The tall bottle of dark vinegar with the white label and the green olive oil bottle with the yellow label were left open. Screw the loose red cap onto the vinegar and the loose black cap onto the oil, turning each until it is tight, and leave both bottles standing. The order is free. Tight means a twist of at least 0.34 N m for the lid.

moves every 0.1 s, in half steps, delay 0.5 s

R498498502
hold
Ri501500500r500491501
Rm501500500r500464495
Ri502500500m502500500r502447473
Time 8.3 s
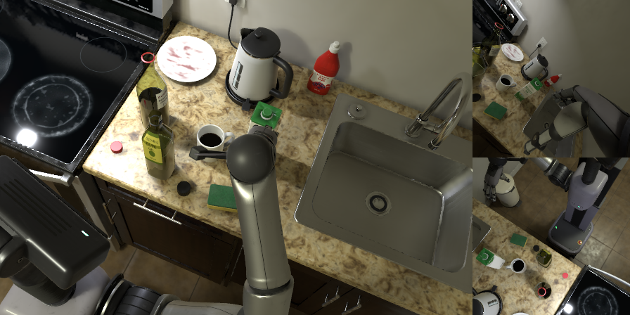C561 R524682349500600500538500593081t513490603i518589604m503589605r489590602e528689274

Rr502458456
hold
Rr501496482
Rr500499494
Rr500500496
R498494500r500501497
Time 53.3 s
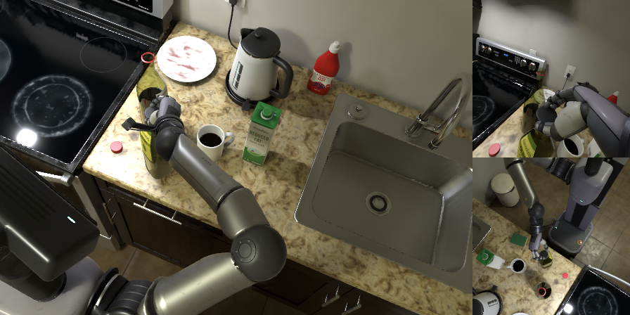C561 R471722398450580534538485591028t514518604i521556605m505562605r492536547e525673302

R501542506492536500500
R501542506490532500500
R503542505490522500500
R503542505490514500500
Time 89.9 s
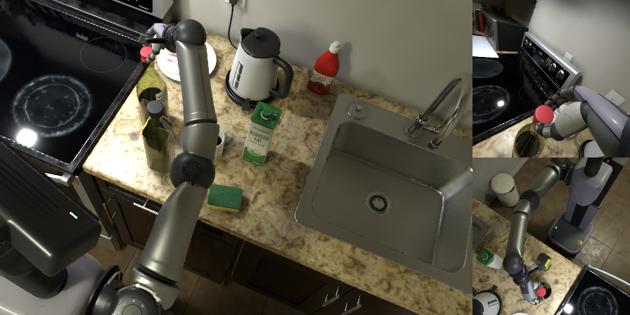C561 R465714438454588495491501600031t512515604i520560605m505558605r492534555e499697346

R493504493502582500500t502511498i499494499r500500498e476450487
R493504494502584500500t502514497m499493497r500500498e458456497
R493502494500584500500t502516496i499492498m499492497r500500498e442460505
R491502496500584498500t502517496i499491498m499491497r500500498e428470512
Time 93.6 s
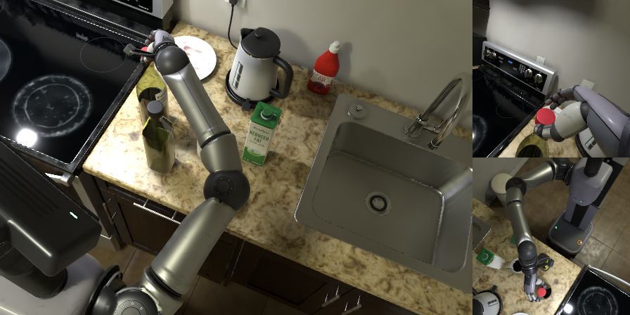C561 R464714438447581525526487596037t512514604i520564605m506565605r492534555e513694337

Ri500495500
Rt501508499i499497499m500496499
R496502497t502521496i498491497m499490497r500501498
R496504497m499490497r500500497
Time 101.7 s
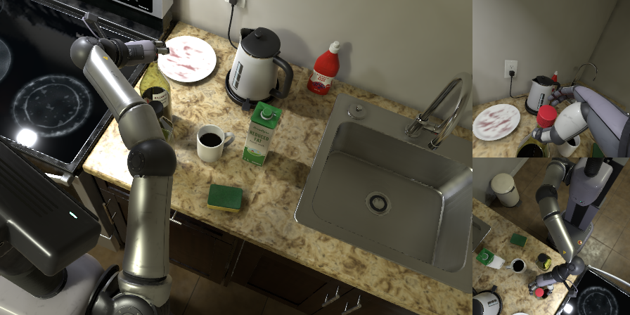C561 R465714438507581558598485510055t512507604i521576605m505574606r492534554e478684345

R511494498499420504500
R511494498499418504500
R508494500502422502500t500503500i500498500m500496500
R506494499502436502500i500497500
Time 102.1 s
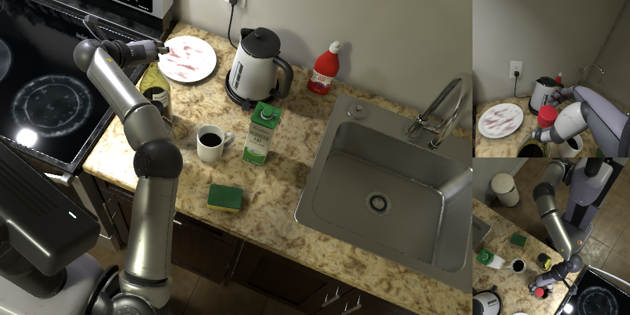C561 R465714439499581558596485523054t512507604i520573606m505573606r492534555e485681343

R504496501502452502500t500503500
R502496500500470500500t500504500i499500500
Rt501513499i499495500m500494499r500500498
R498498500500494500500t500503500i500499500m500498500r499500500
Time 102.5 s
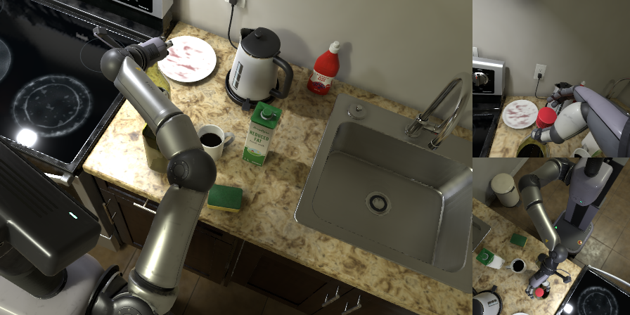C561 R466714439477582553582487556054t512507604i520573606m505573606r492534555e498681339

Rt500497500m500501500r500500501
Rt500493500r500500501
hold
Rt500498500
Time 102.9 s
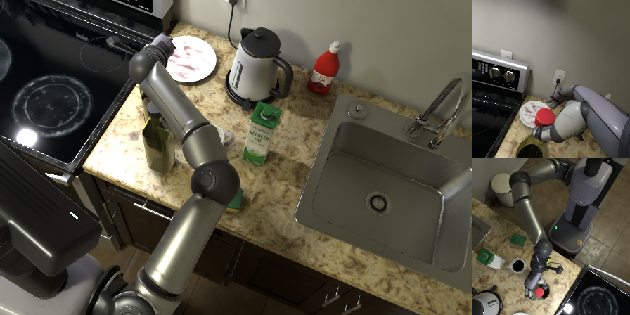C561 R467713438461581544561487578046t513511604i520570606m505569606r492534555e508684335

hold
R496500497
hold
hold
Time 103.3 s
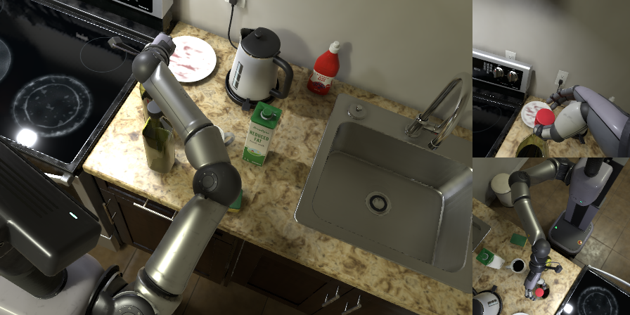C561 R467713439461581543560487579045t513511604i520569606m505568605r492534556e508684335

R498500500
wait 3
R496500499
Rt500505500i500496500m500496500
R496500501t500506500i500495500m500495500
Rm500495500
R496498499t500504500i500494500m500495500
Rt500504500i500493500m500495500
Rt500504500i500493500m500495500
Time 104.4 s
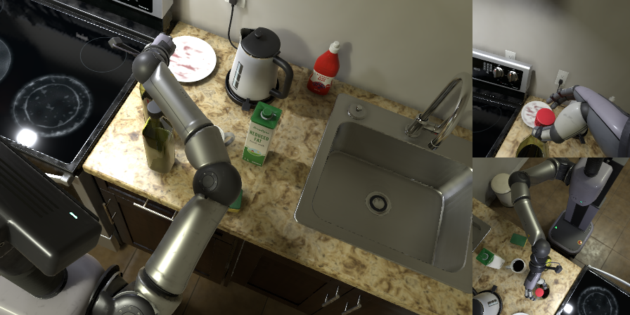C561 R466713439461581543560487579045t513510604i520568606m505568605r492534556e508684336

Rt500499500i500493500m500495500
Ri500493500m500500499
Ri500493499
Rt501516497i499493498m500493498r500500499
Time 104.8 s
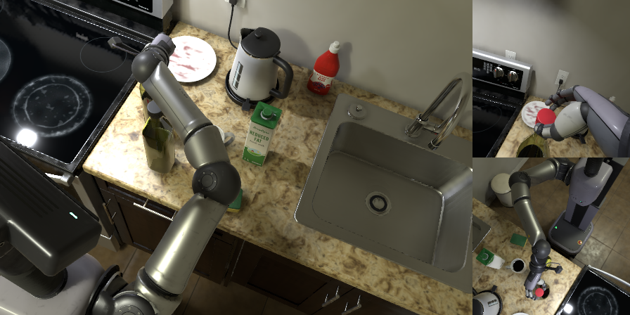C561 R466713439461581543560487579032t513516604i520561606m505561605r492534556e508684336

Rt502527493i498488495m500487496r500500497
R496502497m500487496
R498504500t502526491i498489495m500484494
R500508500i498489496r500500498
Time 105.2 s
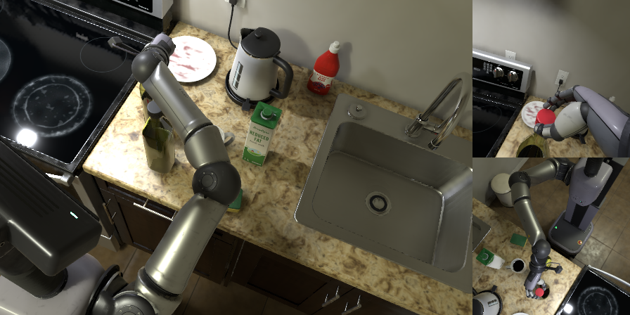C561 R466713439461581543560487579030t513514605i520554606m505560605r492534556e508684336

R500514502498500500500r500500498
R499520504t503529490i497487495m499483493r500500498
R499526506496502499500t503532487i497486494m499481492r500500498
R498532508494506499500t503535485i496484493m499479491r500500498e496514511
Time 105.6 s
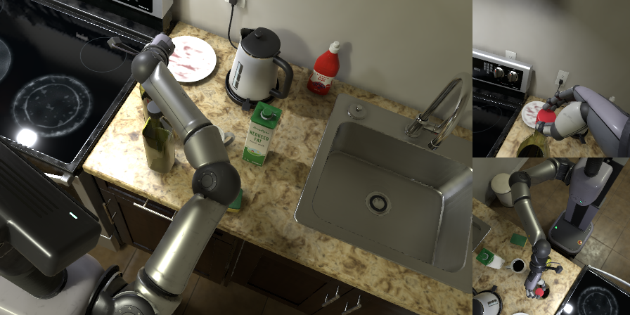C561 R466713439461581543560487579024t513519604i520551605m505559605r492534553e508684336

R500538508492508498500r500501498
R500540510492512500500t503535484m498480491r500501498
R500544510492516498500
R500544508492522498500
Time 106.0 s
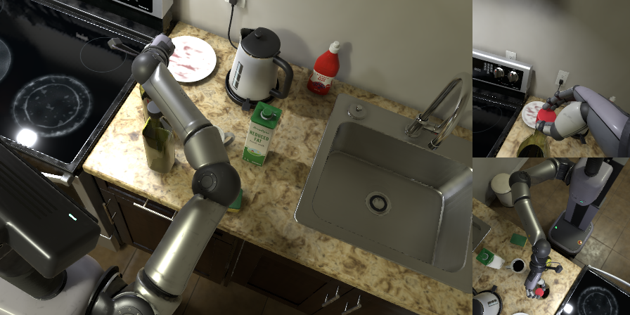C561 R466714439460581544560487579023t514520604i521551605m506559605r492534550e508685336

R500544510490528498500r500501499
R500544510490532498500
R500544510490532498500
R500544510490530500500
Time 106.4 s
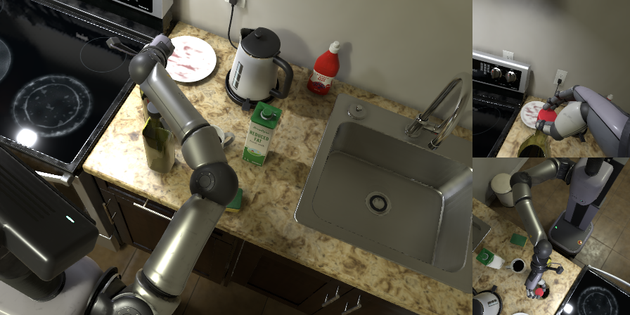C561 R466714439462581546564487576022t514520604i520551604m506559605r492535548e507685337

R502544511492526500500
hold
R504544509492512498500
hold
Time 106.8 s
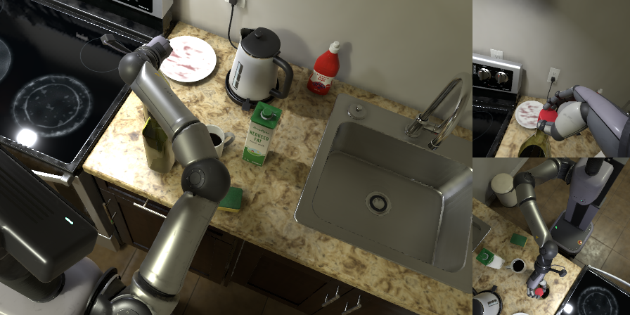C561 R465714439470581551574487566021t511522603i520551604m506561606r492536547e502683338

hold
hold
hold
R504550511490512500500
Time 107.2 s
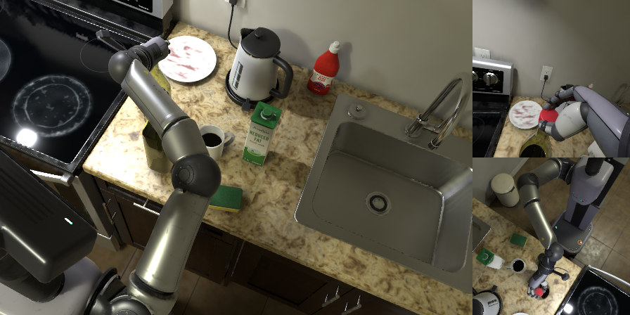C561 R465714439475581554580487558021t510523603i520551604m506562606r492536547e499682339

R504558511488522500500
R502562513488534500500
R502566513488542500500
R502568513486548499500e436532534
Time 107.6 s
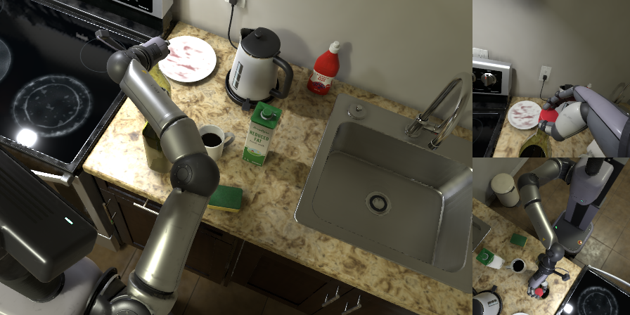C561 R465714439475581554581486557021t510523603i520551604m506562606r492536547e498682339

R500566512486550499500
R500562512487552502500
R498558510489548502500
R495550505489538502500
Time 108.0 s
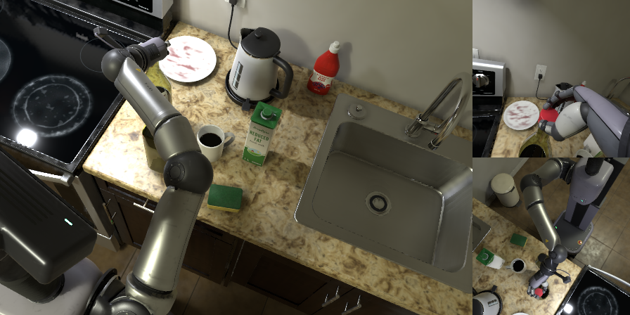C561 R466714440483581557588486546021t510523603i521552604m507562606r492536547e493682341

R495544505491528502500t506530487
R493542505
R493542505
hold
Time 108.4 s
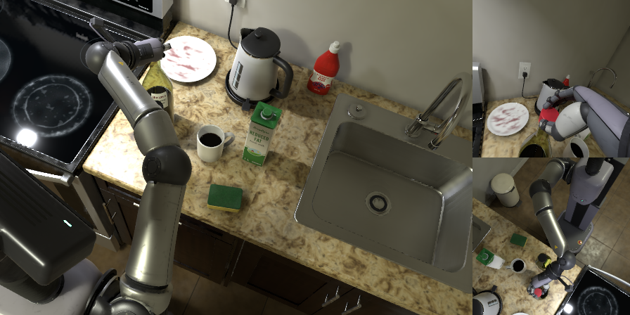C561 R467714440498581559596486522021t510525602i521552604m507564606r492536547e483684345

hold
hold
hold
R495532505493496503500
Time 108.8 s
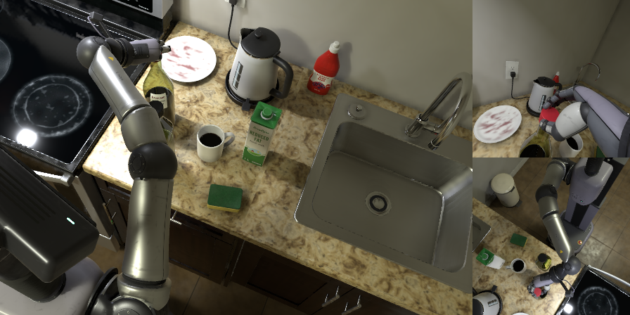C561 R467714440505581559598485511021t509525602i521552604m507564606r492536547e478686346

R497522504496488501500
R498510502496484501500
R498502498498482500500t505523491i498487495m498481493
R498500498498486500500t501508498i500495499m500493499
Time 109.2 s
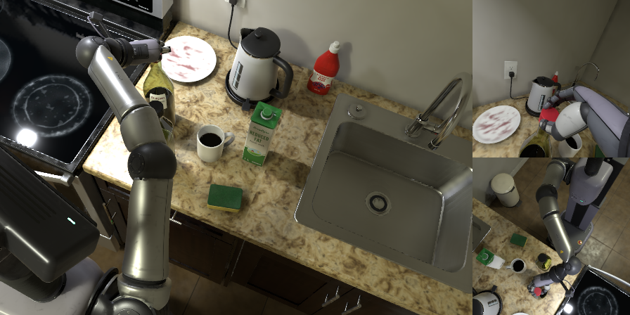C561 R467714439506581559598485510021t510525602i521553604m507564606r492536547e478685346

R496500497t499500500i500501500m501501500
Rt499499500i500503500m501503500
Rt499498499i500504500m500503499
Rt499497499i500504500m500503499
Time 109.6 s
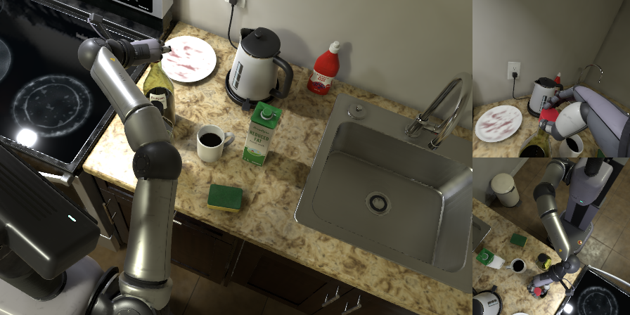C561 R467714439503581559598485516021t510524603i520553604m506563606r492536547e480684345

Rt501487501i500515501m500509499r500499504
Rt502483502i501522501m499514499
Ri499523499m499508499r500499505
Ri499508499m499500499r500499504
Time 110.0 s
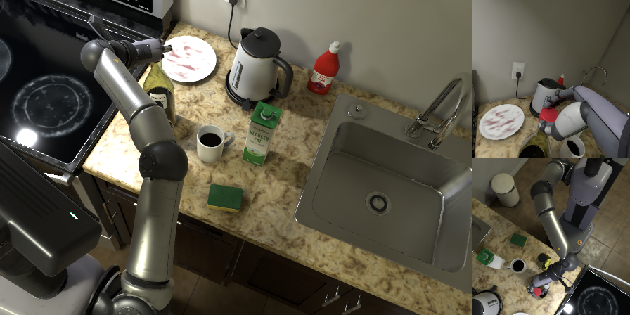C561 R467714439500581559597484521026t510522603i521555604m507567607r492536547e483682343

Rt501497500i499499500m499496500r500499504
Ri499495501
R498496498m500498500
R498486498
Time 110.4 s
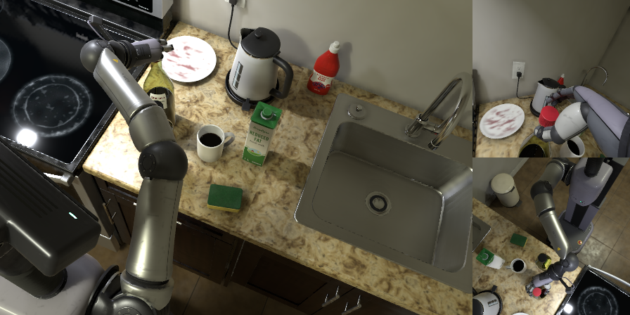C561 R467714439500581559597485521058t511507604i521576605m506579605r492535551e483682343

R498472498
R499450494e499490494
R498428487
R501412467
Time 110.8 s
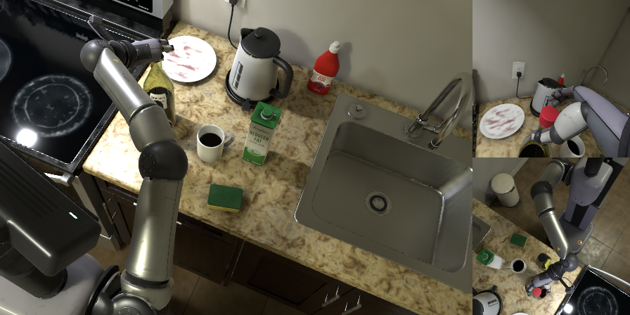C561 R467714439500581559597485521058t512504604i520575605m505575605r492534555e483682343

R501402445
R503406415
R504416391e555436432
R506432373e567440422
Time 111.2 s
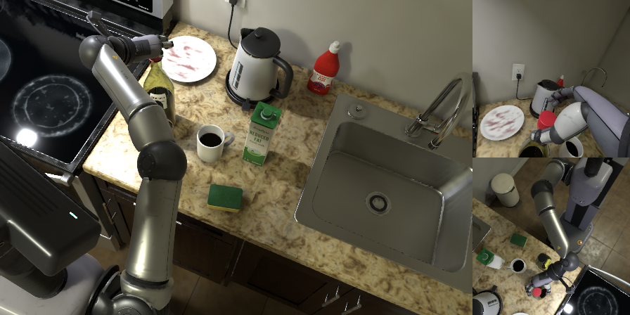C561 R467708439500581558597485521058t512504604i520574605m505575605r492534555e482680343

R506450369e567448420
R506468383e558460428
R505482405e545472442
R500492439e528484463
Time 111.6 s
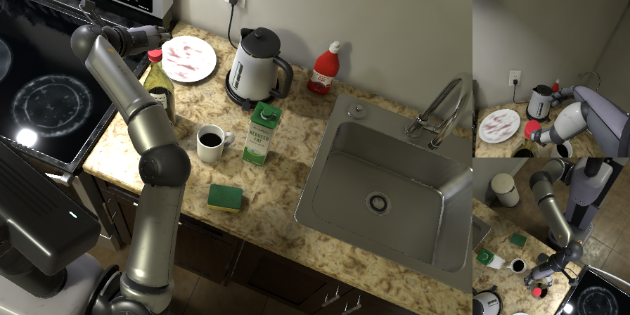C561 R467693428500581559597485521058t512504604i520574605m505575605r492534555e487671335

hold
R498500487
hold
hold
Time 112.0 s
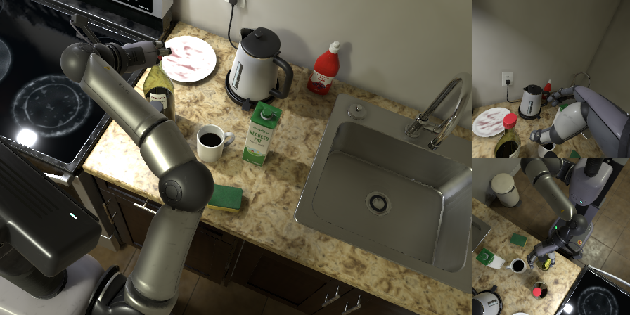C561 R468687409500581559597485521058t512504604i520574605m505575605r492534555e496664323

hold
hold
hold
hold
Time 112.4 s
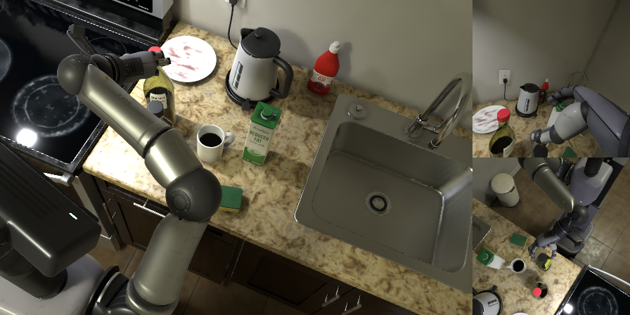C561 R468686406500581559597485521058t512504604i520574605m505575605r492534555e498663321

hold
hold
hold
hold
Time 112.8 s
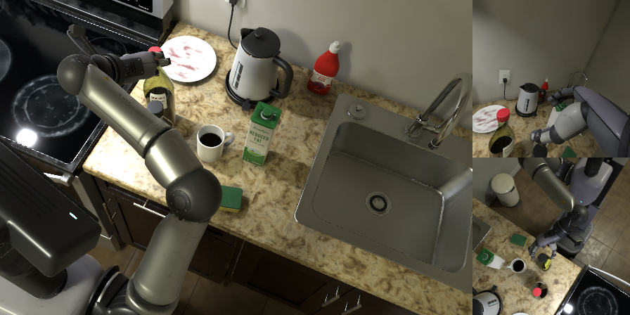C561 R468686405500581559597485521058t512504604i520574605m505575605r492534555e498663321

hold
hold
hold
hold
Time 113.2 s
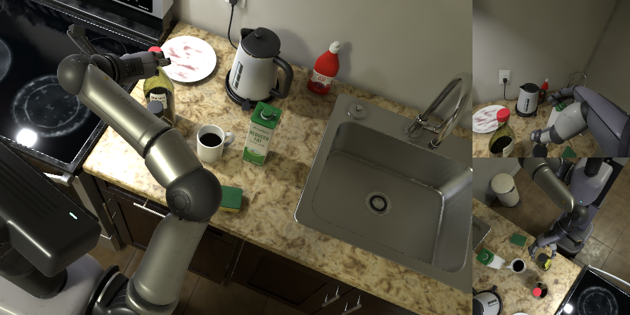C561 R468686405500581559597485521058t512504604i520574605m505575605r492534555e498663321

done
